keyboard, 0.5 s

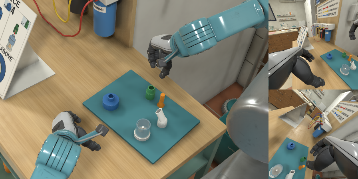R 126 770 768, 0 100 0, -43 0 90, 28, tips 15 25 124, 21 67 125, 4 68 125. L -55 803 568, 46 81 36, 61 0 -79, 74, tips 15 -2 125, 21 -92 125, 4 -92 125. Base. Camera 993, 6 74 67, 100 -8 0

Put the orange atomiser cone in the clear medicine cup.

R> d11 f46 w18 e5 z3 thumb -1 -9 2 index 0 7 2 middle 0 4 1 L> d33 f57 w35 i10 l13
